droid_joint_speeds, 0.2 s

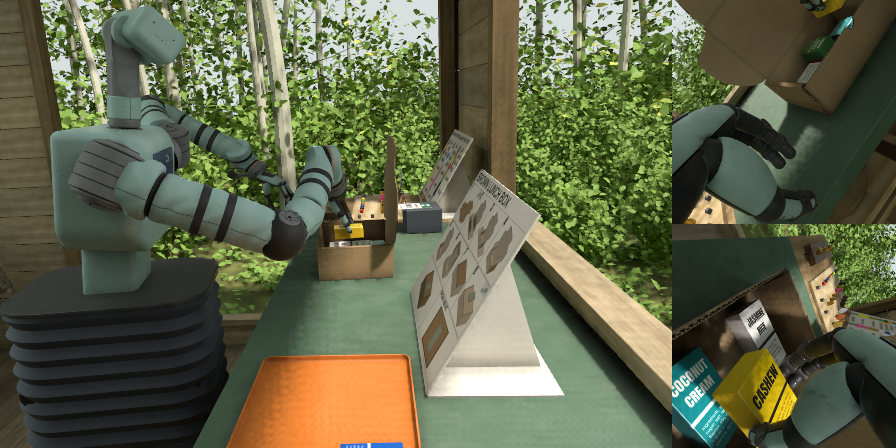R joints 69 13 -47 88 75 -85 7, 498 125 114, 34 -4 -94, 9 100 -1, 42, tips 11 10 104, 17 65 105, 3 66 105. L joints 89 133 -114 127 139 -21 -47, 331 439 112, 16 -7 -98, -89 42 -17, 32, tips 13 -17 105, 17 -62 106, 4 -62 105. Torso joints 248. Base. Camera 363 -1159 434, 8 97 -24, 99 -10 -6

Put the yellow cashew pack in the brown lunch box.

[0.01, -0.01, 0.00, -0.02, 0.00, 0.00, 0.00, 0.66, 0.000, 0.000, 0.000, 0.000, 0.000, 0.000, 0.000, 0.000, 0.000, 0.02, 0.00, -0.03, -0.02, 0.02, -0.01, -0.02, 0.60, 0.000, 0.000, 0.000, 0.000, 0.000, 0.000, 0.000, 0.000, 0.000, 0.000, 0.000, 0.000, 0.00]
